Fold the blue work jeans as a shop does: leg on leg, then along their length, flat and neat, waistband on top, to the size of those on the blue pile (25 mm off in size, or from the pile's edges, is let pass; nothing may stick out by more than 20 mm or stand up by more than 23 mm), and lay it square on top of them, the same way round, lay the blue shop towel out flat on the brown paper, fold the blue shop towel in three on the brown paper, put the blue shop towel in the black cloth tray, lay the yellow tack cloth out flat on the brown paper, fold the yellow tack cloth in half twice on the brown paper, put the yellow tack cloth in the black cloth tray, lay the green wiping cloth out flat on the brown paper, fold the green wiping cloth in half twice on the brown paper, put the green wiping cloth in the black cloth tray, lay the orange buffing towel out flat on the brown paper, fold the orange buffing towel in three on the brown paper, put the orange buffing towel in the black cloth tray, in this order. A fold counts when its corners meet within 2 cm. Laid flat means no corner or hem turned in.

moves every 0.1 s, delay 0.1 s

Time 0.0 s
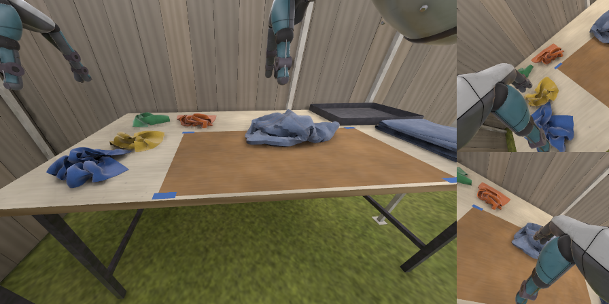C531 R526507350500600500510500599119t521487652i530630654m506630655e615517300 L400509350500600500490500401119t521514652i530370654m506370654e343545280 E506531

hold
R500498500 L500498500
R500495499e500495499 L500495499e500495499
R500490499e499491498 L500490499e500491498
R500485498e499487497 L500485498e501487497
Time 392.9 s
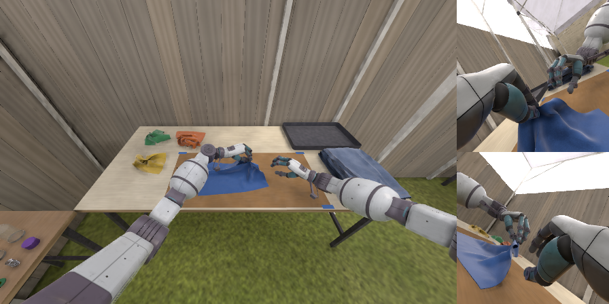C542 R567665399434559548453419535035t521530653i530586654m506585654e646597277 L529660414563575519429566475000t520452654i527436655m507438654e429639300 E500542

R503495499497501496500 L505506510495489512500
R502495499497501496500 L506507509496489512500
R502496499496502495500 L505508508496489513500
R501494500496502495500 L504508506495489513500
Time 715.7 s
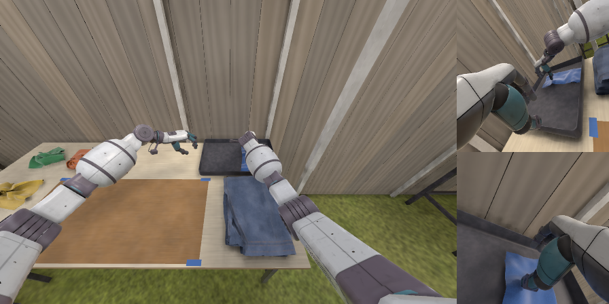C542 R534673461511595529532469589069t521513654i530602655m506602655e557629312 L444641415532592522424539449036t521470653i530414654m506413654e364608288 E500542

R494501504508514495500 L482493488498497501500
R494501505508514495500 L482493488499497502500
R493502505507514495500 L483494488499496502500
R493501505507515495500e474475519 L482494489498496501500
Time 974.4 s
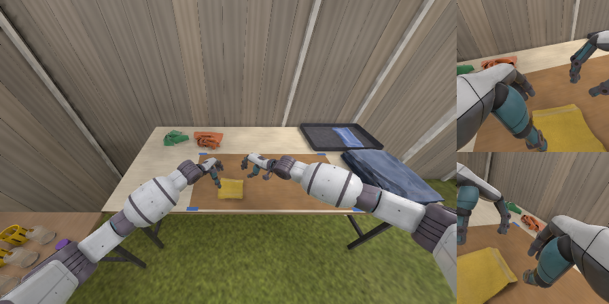C542 R524666397464591519453465581031t522525654i530576655m506577654e637601288 L487670392544589508499509400089t517510652i530400654m506400654e383635277 E500542

R504501505506491501500
R502503505506492503500t500507500
R501503505506493503500t500503499i500498499m500499500
R502503505505494503500t500506498i500496498m500498499
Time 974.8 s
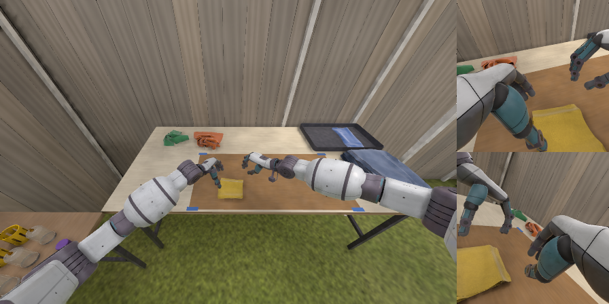C542 R526666399461589524443456570020t522536654i530576655m506577654e638589295 L487669392544589508499510400089t517510652i530400654m506400654e383635277 E500542

R503502505505494503500t500502500i500501500m500499500
R503502505505494502500m500501500e488467525
R502504505506493502500i500503501
R502504506507491503500m500501500
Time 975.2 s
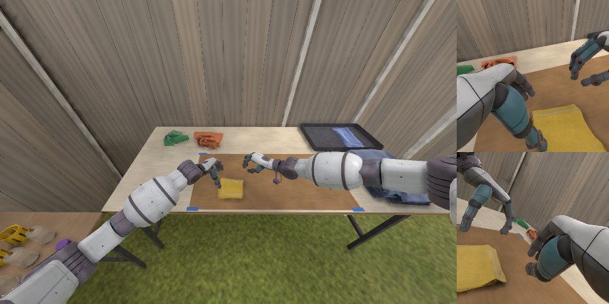C542 R527667402455585528440448560015t522540653i530576654m506576654e635572306 L487670392544589508499509400089t517510652i530400654m506400654e383635277 E500542

R502505506507490504500
R502505507508490504500
R503506507508491504500
R502505506507492503500
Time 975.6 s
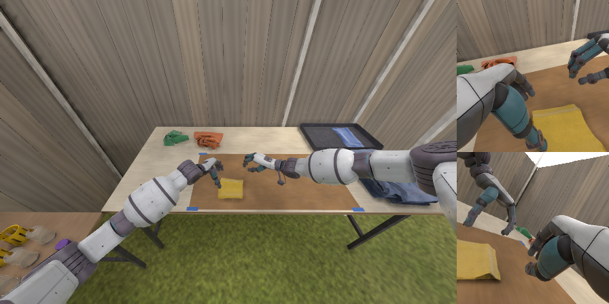C542 R528668405446578531435438544017t522540654i530577655m506577654e629569313 L487670392544589508499510400089t517510652i530400654m506400654e383635277 E500542

hold
hold
R500500500500500500500 L500500500
hold
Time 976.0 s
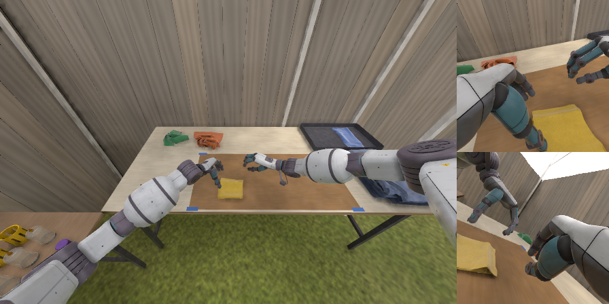C542 R528669406442575532434433535017t522540654i530577655m506577654e625571315 L487669392544589508499510400089t517510652i530400654m506400654e383635277 E500542

hold
R501505502501498503500
R502509504503495506500
R502513504503494507500
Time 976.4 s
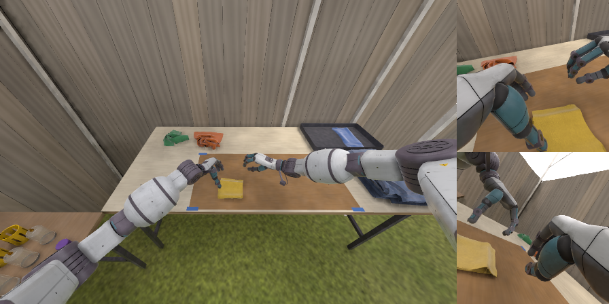C542 R528670407440573532435432534017t522540654i530577655m506577654e624572316 L487669392544589508499510400089t517510652i530400654m506400654e383635277 E500542

R502512504503494507500
R502511504503494507500
R502511504503494507500
R500507502
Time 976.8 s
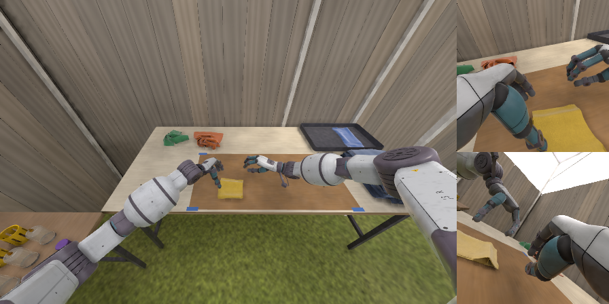C542 R529674408429565529440424524017t522540654i530577655m506577654e617581319 L487670392544589508499509400089t517510652i530400654m506400654e383635277 E500542

hold
hold
hold
hold
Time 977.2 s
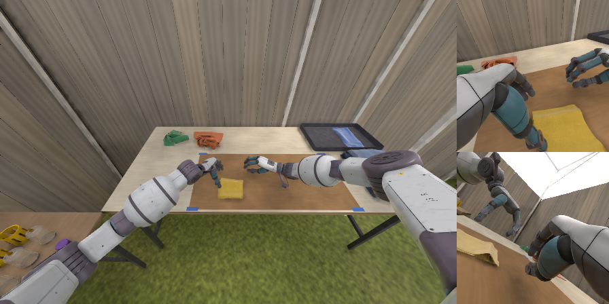C542 R529676409426562527442421521017t522540654i530577655m506577654e613585320 L487669392544589508499510400089t517510652i530400654m506400654e383635277 E500542

hold
R498496497497505499500t500497500i500503500m500503500e511490497 L500499500502500500500t504494501i500503500m500503500
R496493493493510497500t500493500i500506500m500506500 L500499499503500500500t504491501i500507500m500507500
R496490490492512496500i500506500m500506500 L501499497503500500500t504488500i500510500m500510500
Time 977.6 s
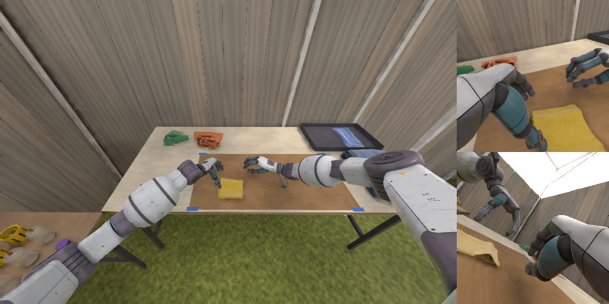C542 R528675408428563528442422525017t522540654i530577655m506577654e615583319 L487670392544589509499511401088t518509653i530401654m506400654e383635276 E500542

R495490489492512495500 L501498497504500501500t501489500i500511500m500511500
R495491490492512495500 L501499497504500501500t500489500i500510500m500511500
R495491491492512496500 L501500498504500500500t500489500i500504500m500505500
R496491491492512496500 L501501498503500500500t500489500i500504500m500504500
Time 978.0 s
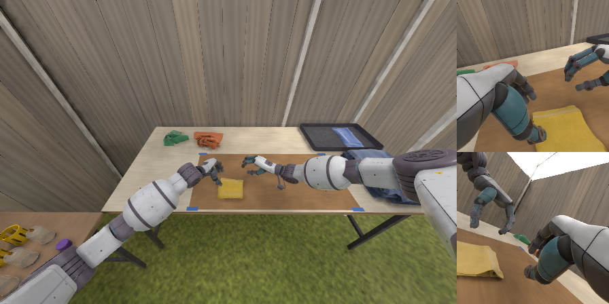C542 R526672405438571532444431545029t521533654i530583655m506583654e627577313 L487669391543589514499516401061t521494653i530413654m506413654e383637274 E500542

R496491491493512496500e520507478 L501499498503500501500t500488500
R496492493494510497500 L501498498503500501500t500488500
R497495495495507498500 L501500498503499500500t500488500
R498496496496507498500 L500501499t500489500
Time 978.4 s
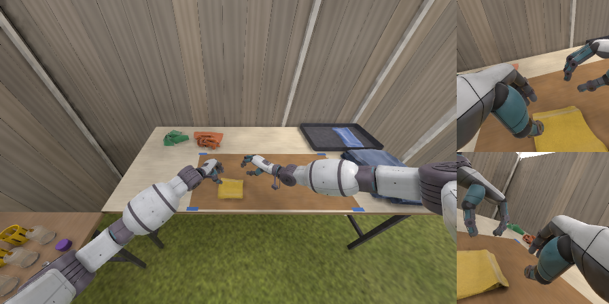C542 R525668401448578534449440562030t522533654i530583655m506583654e635579304 L488668390543589518499521402043t521480653i530417654m506417654e383638272 E500542

R497495496496506498500 L500500499502500500500t500498500i500501500m500501500
R497494495497505499500e504501495 Lt501493499i500505499m500503499
R496494496498505499500e501489504 L500500499501500500500t500498500i500500501m500500501
R497497496497505498500e499481510 L500501499501500500500t500495500i500499500m500499500
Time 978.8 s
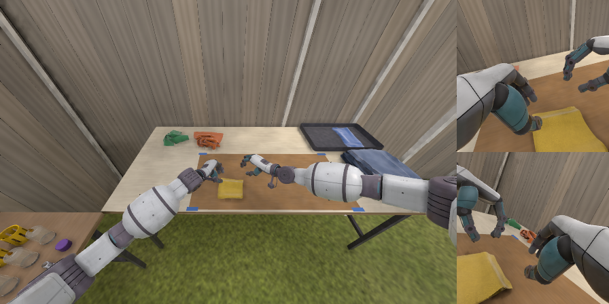C542 R524666399453582533454445569030t522533654i530583655m506583654e638584298 L488668390543588521500524403034t521472653i530418654m506418654e384639270 E500542

R498497497496505498500 L500500499502500500500t500495500i500501500m500501500
R496501494496507499500 L501501498503500500500t500498500i500499500m500499500
R492506489497511502500 L502504496506500501500
R489509485497513505500 L503506494507500501500
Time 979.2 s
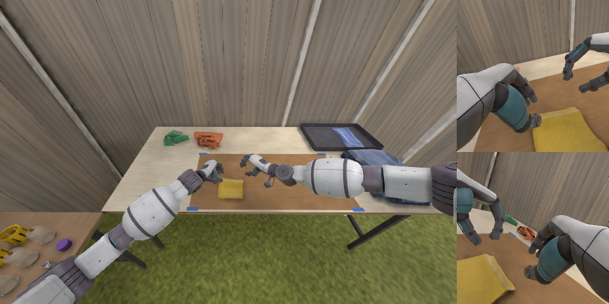C542 R523665397457584533459450576030t522533654i530583655m506583654e637575303 L488668389543587524500526404027t522466653i530419654m506418654e384640268 E500542

R489509484497514505500 L503505494508500500500e504509484
R488508485498514505500 L503504494508499500500
R487510485498514505500 L502506494507499500500
R488511484497514505500 L503507494507500501500
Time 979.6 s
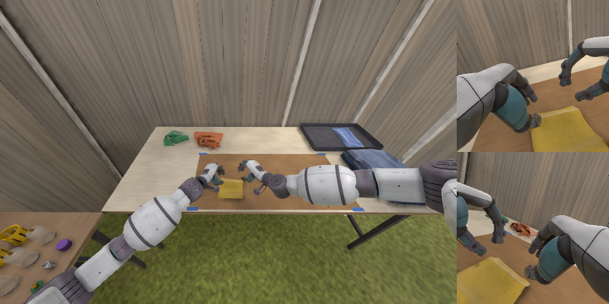C542 R518669391458582538480451585030t522533654i530583655m506583654e634578306 L489670388542584534500537407029t522467653i530418655m506417655e386644261 E500542

R488508485498514505500 L503505495508500501500
R490506489499510504500 L502504495506500500500
R495503495499505502500
R499500500
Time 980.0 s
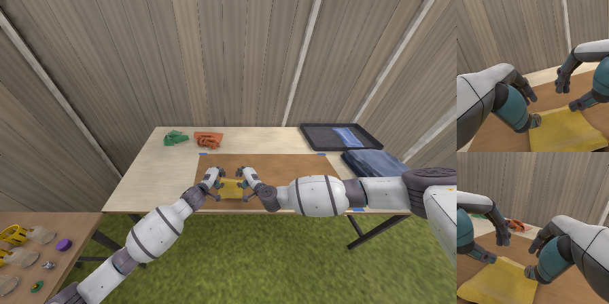C542 R513673385460581543499453588030t522533654i530583655m506583654e630586306 L490673385541581542499546411029t522467653i530418655m506417655e390649254 E500542

hold
hold
hold
hold
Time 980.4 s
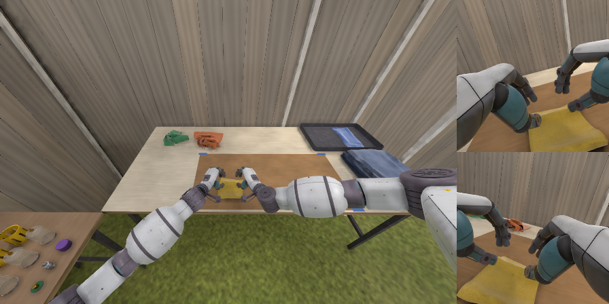C542 R513673385460581543501453588030t522533654i530583655m506583654e630586306 L490673385541581542499547412029t522467653i530418655m506417655e390649253 E500542

R499499499
hold
R500500500
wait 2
R500505500 L500505500
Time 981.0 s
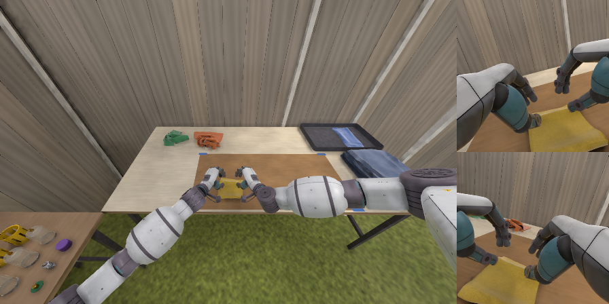C542 R513673385460581543501453588030t522533654i530583655m506583654e630586306 L490673385541581542499547412029t522467653i530418655m506417655e390649253 E500542

R500509500 L500509500
R500512500 L501512500
R500510500 L500511500
R500511500 L500511500
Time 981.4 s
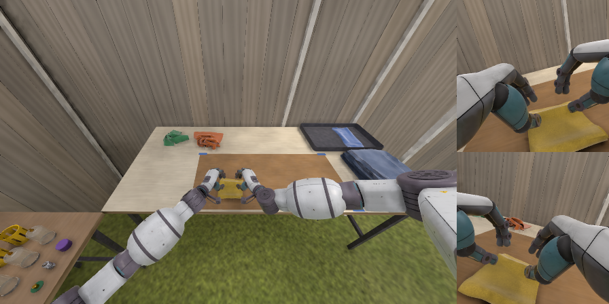C542 R513676385460581543501453588030t522533654i530583655m506583654e629588306 L490676385541581542499547411029t522467653i530418655m506417655e391650252 E500542

R500511500 L500510500
R500511500 L500511500
R500510501 L500510499
R500506501 L500506499
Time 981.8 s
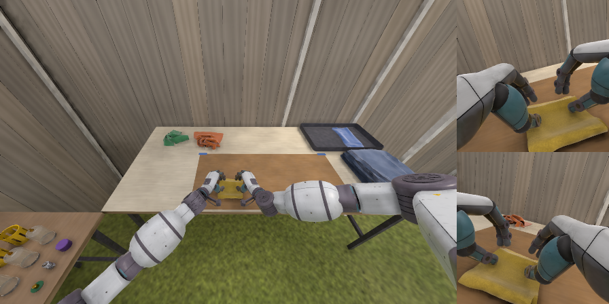C542 R513681385460581543501453588030t522533654i530583655m506583654e627591306 L490681385541581542499547411029t522467653i530418655m506417655e393651251 E500542

R500504500 L500504500e500500500
Rt498497500
Lt499504501
R500502499t498495500 L500502500
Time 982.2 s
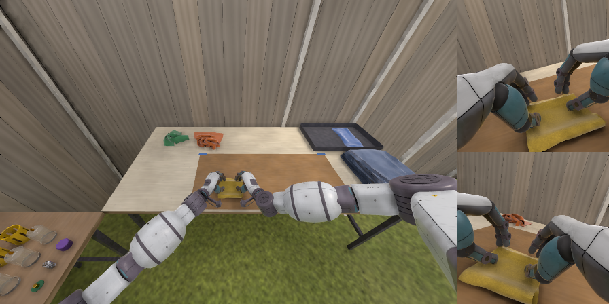C542 R513682386460581543501453588027t523536653i530583655m506583654e627592306 L490682385541581542499547412027t522464652i530418655m506417655e393651251 E500542

R500502494t497495501 L500502495t498505502
R500502488t497494501 L500502489t498506502
R500502484t497493501 L500502485t498508502
R500501483t498491501 L500502483t498509501
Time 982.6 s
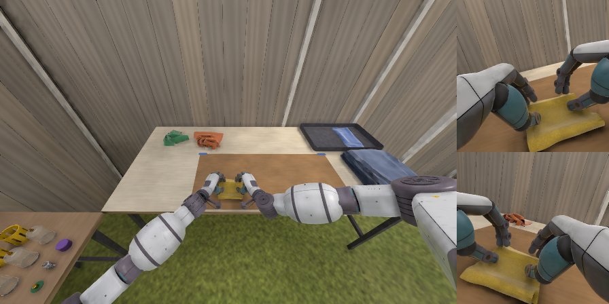C542 R513682382460581543501454589026t522537652i530583655m506583654e628592305 L490682383542581542499546411025t522463653i530418655m506417655e393651248 E500542

R500501483t498490502 L500502483t498510501
R501502485 L500503484e498501485
R500502484t498491502 L500503485t498510501
R500503483 L500503484t497510501
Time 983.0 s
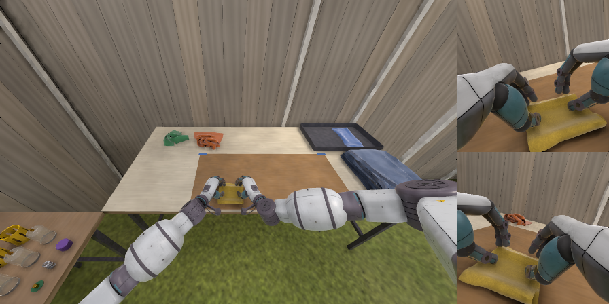C542 R513682376460581543501453588028t522535653i530583655m506583654e630593302 L490682376541581542500547412027t522464653i530418655m506417655e392652242 E500542

R500503483t498491501e503502497 L500503484t497510501
R500503483 L500503484t497511501
R500502484t497489501 L500503484e498501486
R500502484 L501503484t497511502
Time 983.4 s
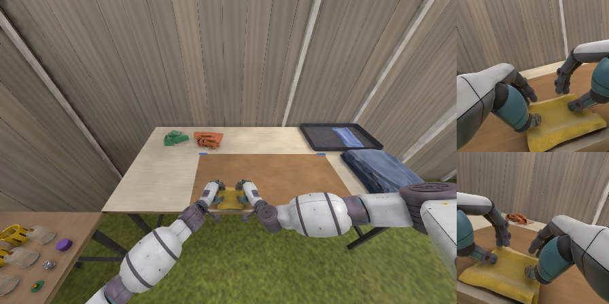C542 R513682369460581543501453588028t522535653i530583655m506583654e631594300 L490682369542581542500547412028t522465653i530418655m506417655e391652236 E500542

R500502484 L501503484t497511502
R500502484t497489502 L500504484
R500503484 L500504483t497511501
R500504483 L500504483e499499484
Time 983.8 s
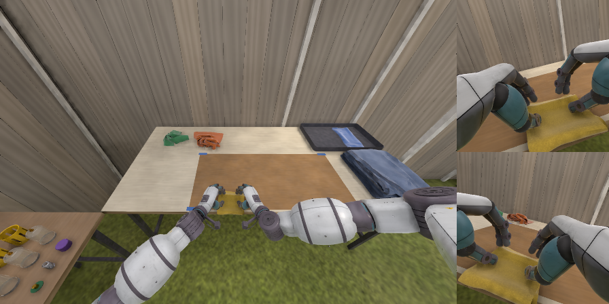C542 R513681362460581543501453588030t521533653i530583655m506583654e633595298 L490681362542581542500547412029t522466653i530418655m506417655e390652230 E500542

R500504483 L500504484
R500503485 L500504485
R500504490 L500505490t497511501
Rt498490501
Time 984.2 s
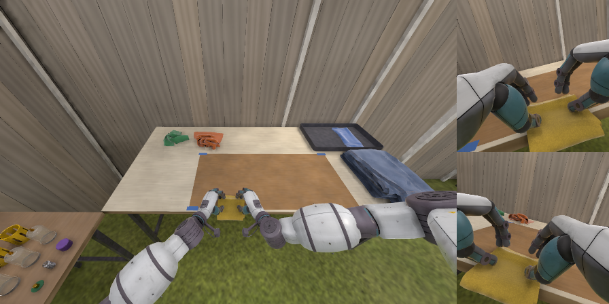C542 R513681356460581543501453588030t521533654i530583655m506583654e634596295 L490682355542581542500547412029t522467653i530418655m506417655e389652224 E500542

L500504500
Lt496511502
hold
hold
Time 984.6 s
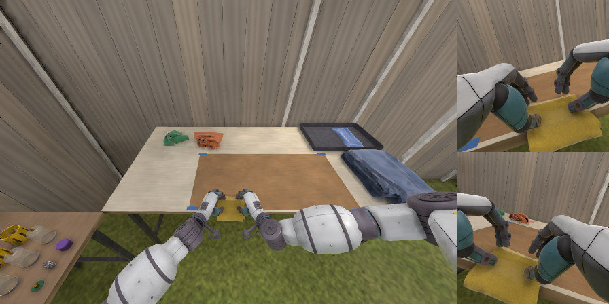C542 R513681355460581543501453588030t521533654i530583655m506583654e635596295 L490681355542581542500547412030t522467653i530418655m506417655e389652223 E500542

R500496500 L500497501
R501488500e504491502 L500490501e495498505
R504483502t498494500 L500487502t497508500
R506482503t500504499 L500487502t500498499
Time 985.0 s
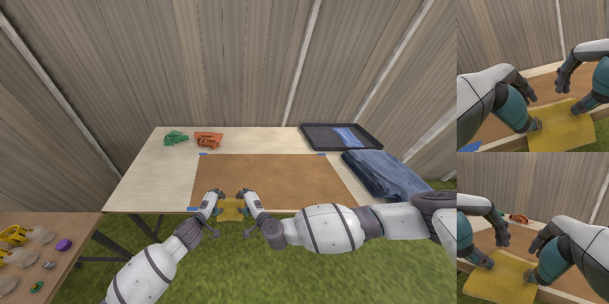C542 R513678354460581543501453588039t520524655i530583655m506583654e635594295 L490678354541581542499546411039t518476655i530418655m506417655e388652223 E500542

R508483502t502508499 L500488501t503492499
R509484502t502508499 L500490501t503491499
R509485503 L500492501
R509485502 L499492501
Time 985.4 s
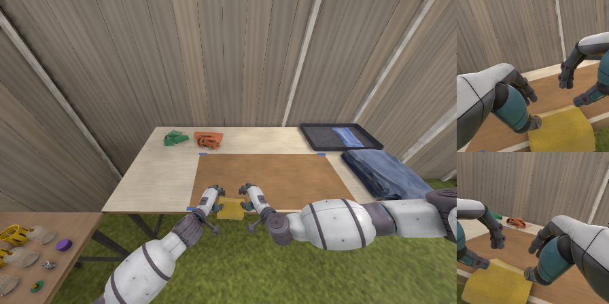C542 R517670356460581543501453588032t521531653i530583655m506583654e640589294 L490673355541581542499547412032t521469654i530418655m506417655e387651226 E500542

R508484502 L499491501
R509484503 L500491502
R509485503e508486496 L501491502
R509485503 L500491501
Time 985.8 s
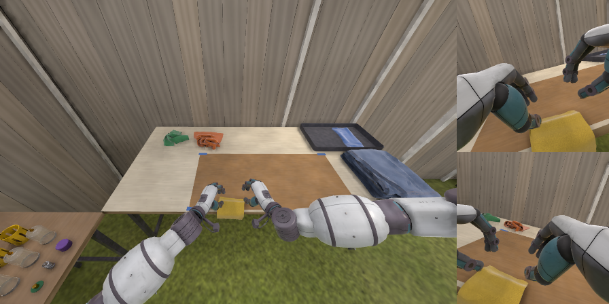C542 R520663357460581543501453588031t521532653i530583655m506583654e644584291 L490669356541581542499547412030t521468653i530418655m506417655e386650228 E500542

R509484503 L500491501e496498506
R508486502 L500492501
R505491501
R501497500
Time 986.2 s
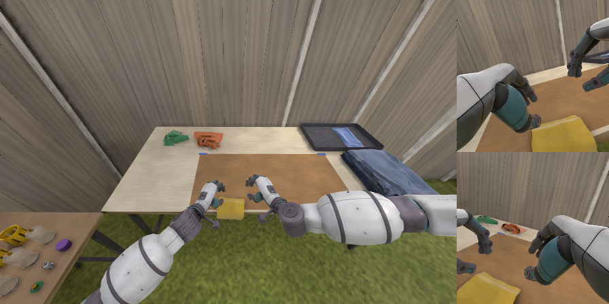C542 R524656358460581543501453588031t521532653i530583655m506583654e648578288 L490665356541581542499547412030t521468653i530418655m506417655e384649230 E500542

L500501500
hold
R500501500
hold
hold
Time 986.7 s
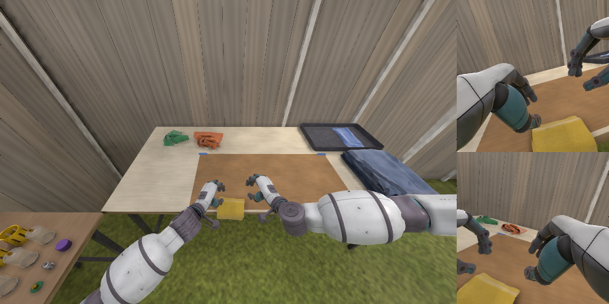C542 R524656358460581543501453588031t521532653i530583655m506583654e648577288 L490665356541581542499547412030t521468653i530418655m506417655e384649230 E500542

R500502500
hold
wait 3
R499499499501499501500
R496498500501499502500
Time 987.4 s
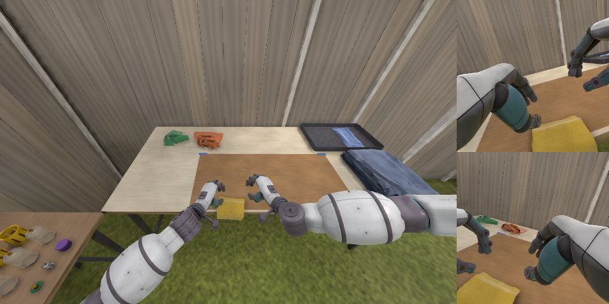C542 R524656358460581543501453588031t521532653i530583655m506583654e648578288 L490665356541581542499547412030t521468653i530418655m506417655e384649230 E500542

R493496500501498504500
R490494500502497506500
R487492499502497507500
R485490498502496509500
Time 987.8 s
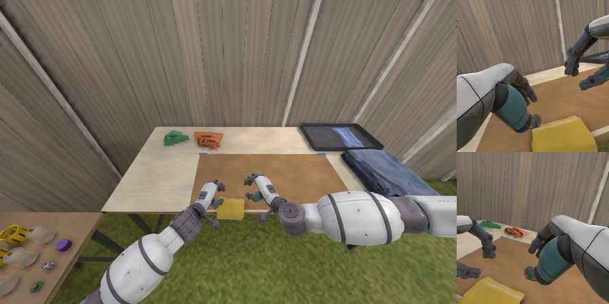C542 R521654358454577543501451587031t521532653i530583655m506583654e648579287 L490665356541581542499547412030t521468653i530418655m506417655e384649230 E500542

R483489497503495510500e500511493
R482488496503494511500
R481487494503493512500e500513492
R480487492503491512500
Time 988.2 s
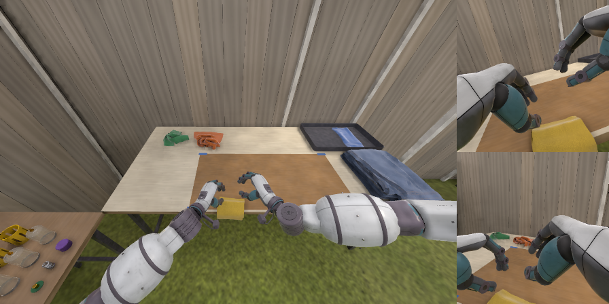C542 R513649357440568542502448586031t521532653i530583655m506583654e648583286 L490665357541581542499547412030t521468653i530418655m506417655e384649231 E500542

R480487490502490513500e500516490
R480486488502490513500
R482489485501490512500e500518487
R483490484501489511500e500518485
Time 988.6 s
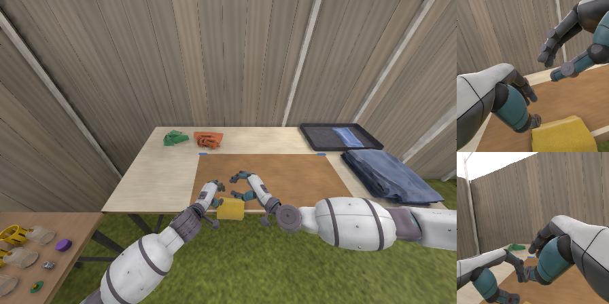C542 R504642352424555535499446584031t521532653i530583655m506583654e648588282 L490665356541581542499546411030t521468653i530418655m506417655e384649230 E500542

R485494482500488509500e500518484
R487498481499488507500e500518484
R490502481498488506500e500518483
R493506481497488504500e500517482
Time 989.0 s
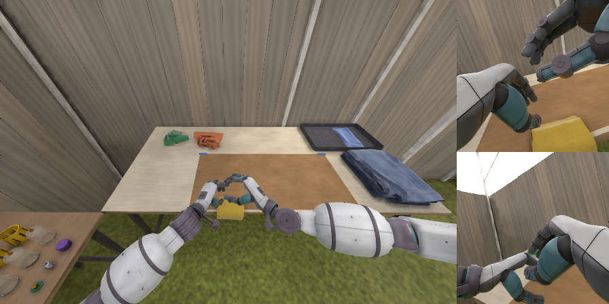C542 R496639344413544521492445583031t521532653i530583655m506583654e647596276 L490665356541581542499547411030t521468653i530418655m506417655e384649230 E500542

R496511482496489502500e500516481
R499517483495491499500e499516480
R501520485494492497500e499515480
R503523487494493495500e499514480
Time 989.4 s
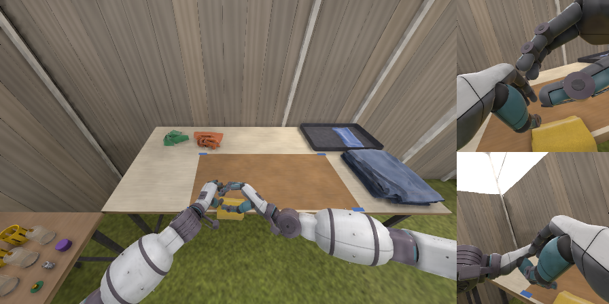C542 R494644335410543504480450584031t521532653i530583655m506583654e647603267 L490665357541581542499547412030t521468653i530418655m506417655e384649231 E500542

R503526489494495492500e498515481
R501526490495496490500e496516484
R498524493496497488500e493518486
R498522498497499487500
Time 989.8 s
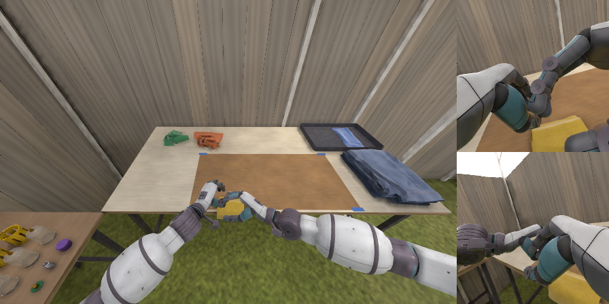C542 R495655329415552492468460586031t521532653i530583655m506583654e646610259 L490665357541581542499546411030t521468653i530418655m506417655e384649231 E500542

R499520503498501486500
R502520507499503485500e488521487
R507518512500507485500e488520487
R511515517500510486500
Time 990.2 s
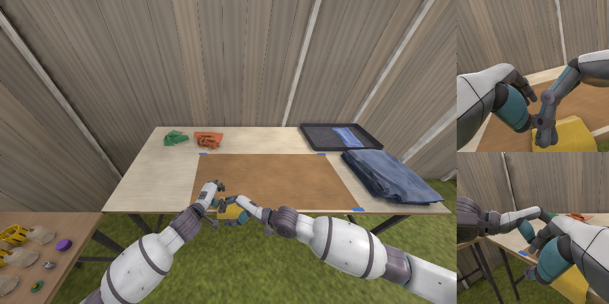C542 R495665330427568490461471588031t521532653i530583655m506583654e642619254 L490665357541581542499547411030t521468653i530418655m506417655e384649231 E500542

R513512520500512487500e487520487
R514508521500514488500e486518489
R513504522500515489500e484519490
R512499522501516491500e483520492
